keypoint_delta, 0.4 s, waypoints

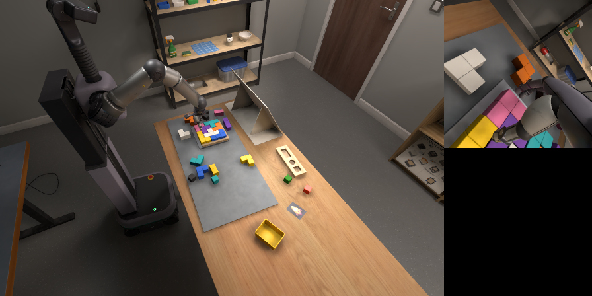R -150 933 975, 10 97 -24, -36 26 90, 69, tips 12 -2 104, 20 80 105, 6 80 105, -8 34 55. Base. Camera 1820, -1 76 65, 100 1 0

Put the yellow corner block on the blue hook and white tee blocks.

R501430498501499496498502504t500500500i500500500m500500500r500500499 B500500500
